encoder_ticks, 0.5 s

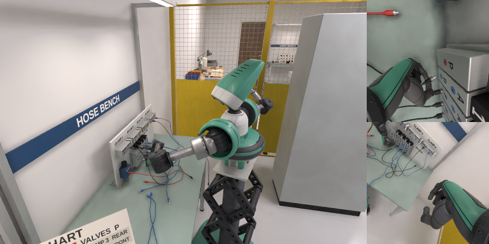R joints 115 114 -76 111 111 -92 -22, 286 -481 380, 0 0 -100, 90 43 0, 10, tips 18 29 106, 17 65 108, 7 44 74, -10 41 66, -21 39 59. L joints 68 36 -89 90 45 -58 -155, 588 96 46, 77 -45 -45, 23 -47 85, 0, tips 19 -37 106, 19 -57 107, 7 -45 63, -10 -43 56, -22 -42 51. Torso joints 338. Base. Camera -275 1049 886, 46 -79 -40, -87 -50 -1
3352,3345,1187,3316,3307,1004,1799,10,18,29,106,17,65,108,7,44,74,-10,41,66,-21,39,59,2820,2459,1031,3071,2560,1385,281,0,19,-37,106,19,-57,107,7,-45,63,-10,-43,56,-22,-42,51,338,0,0,2048

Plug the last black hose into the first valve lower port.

3352,3345,1187,3316,3307,1004,1799,11,17,29,107,17,65,108,7,44,74,-10,41,66,-21,39,58,2829,2450,1036,3049,2577,1387,262,0,21,-55,94,23,-39,95,7,-44,63,-10,-43,56,-21,-41,52,338,0,0,2048
